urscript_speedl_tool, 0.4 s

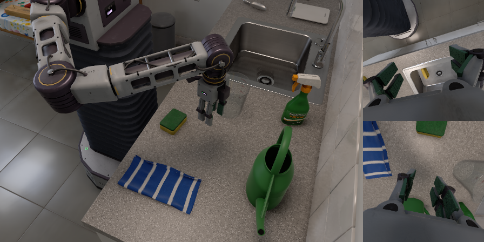R 99 674 618, 3 100 2, 67 -4 74, 47. L 81 590 1245, 1 100 0, 41 -1 91, 112. Camera 1750, 1 76 65, 100 -1 0

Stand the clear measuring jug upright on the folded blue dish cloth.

speedl(in_tool([0.082, 0.185, -0.081, -0.05, -0.02, 0.46]), a=5) # right
rq_move(148) # right
speedl(in_tool([0.000, 0.001, 0.000, 0.00, 0.00, 0.00]), a=5) # left
rq_move(0) # left
